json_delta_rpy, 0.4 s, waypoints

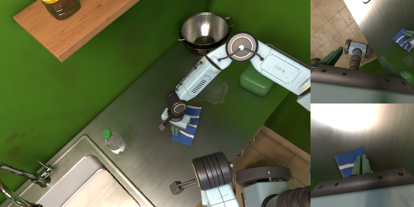R 521 -294 930, 11 19 -98, 88 -47 0, 4. L 422 -8 1187, 0 0 -100, 0 -100 0, 110. Camera 461 116 1910, 13 -50 -86, -99 1 -16

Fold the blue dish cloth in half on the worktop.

{"right": {"position": {"x": -1.2, "y": 2.0, "z": 4.9}, "grip": 0.00}}
